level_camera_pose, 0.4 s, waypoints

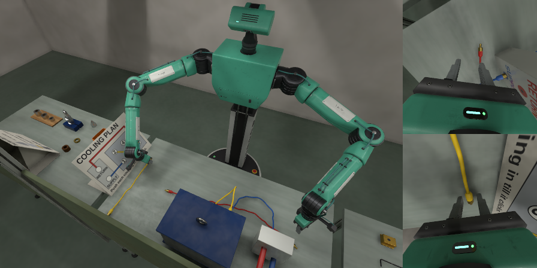R -371 1115 769, 17 92 35, -90 1 43, 34. L 452 1012 311, 8 99 -15, -87 0 -49, 45. Base. Camera 1138, -1 74 67, 100 2 0
R407779442517592535410501543034 L613753328508599485413500451045 B500500500

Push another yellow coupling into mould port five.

R407780443517592535410501543034 L613753328507599485413499451045
